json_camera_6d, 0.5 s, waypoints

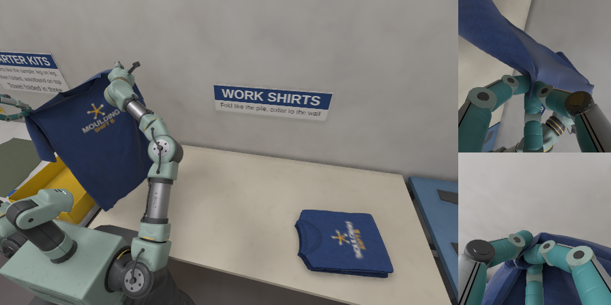R -450 -346 994, -28 -60 75, 15 75 65, 8, tips 0 -11 148, -7 1 137, -16 9 148. L -687 -147 787, 36 4 93, -59 -77 26, 0, tips 0 3 147, 12 -6 149, -5 -5 148. Base. Camera 1045, -4 -75 -66
{"right": {"position": [-0.450, -0.346, 0.994], "rotation": [0.947, -0.296, 0.123, 0.149, 0.747, 0.648], "gripper": 0.008, "thumb": [0.000, -0.011, 0.148], "index": [-0.007, 0.001, 0.137], "middle": [-0.016, 0.009, 0.148]}, "left": {"position": [-0.687, -0.147, 0.787], "rotation": [-0.724, 0.643, 0.250, -0.591, -0.765, 0.255], "gripper": 0.000, "thumb": [0.000, 0.003, 0.147], "index": [0.012, -0.006, 0.149], "middle": [-0.005, -0.005, 0.148]}, "base": [0.000, 0.000, 0.000]}

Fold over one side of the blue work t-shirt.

{"right": {"position": [-0.530, -0.361, 1.028], "rotation": [0.924, -0.362, 0.127, 0.148, 0.642, 0.752], "gripper": 0.000, "thumb": [0.000, 0.000, 0.143], "index": [-0.007, -0.004, 0.136], "middle": [-0.006, 0.003, 0.143]}, "left": {"position": [-0.657, -0.125, 0.769], "rotation": [-0.571, 0.812, 0.118, -0.715, -0.563, 0.415], "gripper": 0.041, "thumb": [0.000, -0.024, 0.127], "index": [-0.025, 0.015, 0.118], "middle": [0.027, 0.016, 0.116]}, "base": [0.000, 0.000, 0.000]}
